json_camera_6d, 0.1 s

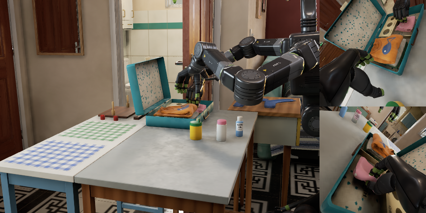R 200 -3 1937, -9 99 -6, -34 -9 -94, 6, tips 19 36 124, 21 58 125, 5 56 125, -13 51 122, -28 53 109. L 133 -59 1547, -3 96 28, 51 26 -82, 82, tips 15 2 124, 21 -95 125, 4 -95 125, -13 -96 122, -28 -97 106. Base. Camera 460, -2 -98 -22
{"right": {"position": [0.200, -0.003, 1.937], "rotation": [0.936, 0.059, -0.346, -0.341, -0.087, -0.936], "gripper": 0.006, "thumb": [0.019, 0.036, 0.124], "index": [0.021, 0.058, 0.125], "middle": [0.005, 0.056, 0.125], "ring": [-0.013, 0.051, 0.122], "little": [-0.028, 0.053, 0.109]}, "left": {"position": [0.133, -0.059, 1.547], "rotation": [0.858, -0.125, 0.499, 0.514, 0.257, -0.819], "gripper": 0.082, "thumb": [0.015, 0.002, 0.124], "index": [0.021, -0.095, 0.125], "middle": [0.004, -0.095, 0.125], "ring": [-0.013, -0.096, 0.122], "little": [-0.028, -0.097, 0.106]}, "base": [0.000, 0.000, 0.000]}

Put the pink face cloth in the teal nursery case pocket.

{"right": {"position": [0.199, -0.003, 1.938], "rotation": [0.936, 0.059, -0.346, -0.341, -0.087, -0.936], "gripper": 0.000, "thumb": [0.016, 0.048, 0.120], "index": [0.020, 0.051, 0.124], "middle": [0.005, 0.054, 0.124], "ring": [-0.013, 0.052, 0.122], "little": [-0.028, 0.054, 0.109]}, "left": {"position": [0.133, -0.059, 1.547], "rotation": [0.857, -0.125, 0.499, 0.514, 0.257, -0.819], "gripper": 0.082, "thumb": [0.015, 0.001, 0.124], "index": [0.021, -0.095, 0.125], "middle": [0.004, -0.095, 0.125], "ring": [-0.013, -0.096, 0.122], "little": [-0.028, -0.097, 0.106]}, "base": [0.000, 0.000, 0.000]}
